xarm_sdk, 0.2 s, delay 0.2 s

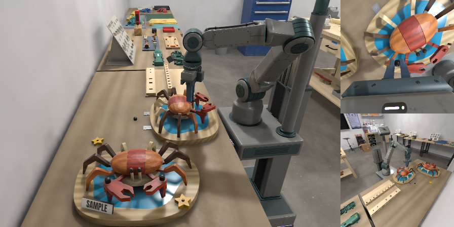R 393 174 146, 0 0 -100, -49 -87 0, 15. Base. Camera 594 1050 593, -12 -86 -50, -99 14 0
arm.set_servo_cartesian([393.2, 173.8, 145.6, -179.8, -0.2, -29.7])
arm.set_gripper_position(113)
base.move(0.0, 0.0, 0.0)

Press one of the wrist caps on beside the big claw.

arm.set_servo_cartesian([342.6, 176.7, 134.5, -180.1, 0.0, -29.7])
arm.set_gripper_position(1)
